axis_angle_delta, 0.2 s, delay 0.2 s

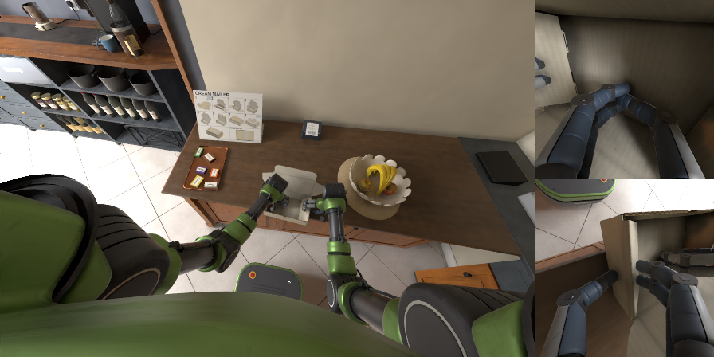R 466 -135 52, 4 50 -86, 7 86 51, 23, tips 0 -17 144, 12 23 146, -12 22 146. L 495 -6 17, 7 -48 -88, 6 88 -47, 0, tips 0 -3 139, 12 -2 144, -12 0 144. Base. Camera 98 12 925, 50 9 -86, 18 -98 0

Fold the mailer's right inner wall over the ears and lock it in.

right position: 0.0 0.1 -0.6; rotation: -0.99 0.11 -0.01 3.3; gripper: 2.1; thumb: 0.0 -0.1 0.1; index: 0.0 0.0 0.1; middle: 0.0 -0.3 0.0
left position: -0.2 0.1 -0.5; rotation: 0.97 0.10 -0.21 0.3; thumb: 0.0 -1.7 -1.2; index: 0.0 2.0 -1.1; middle: 0.0 1.9 -1.1
base: 0.0 0.0 0.0
